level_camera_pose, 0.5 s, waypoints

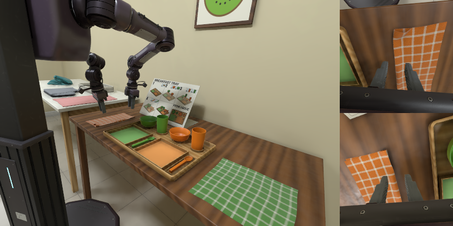R -238 312 1046, -8 100 4, 63 8 -77, 32. L -379 312 927, 11 98 16, -63 -6 78, 32. Base. Camera 415, 2 31 95, 100 -7 0
R440578511492600504563508423032 L405578482511598516437494578032 B500500500

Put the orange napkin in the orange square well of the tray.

R439578509489599501531504405049 L398579492520598509469498595049
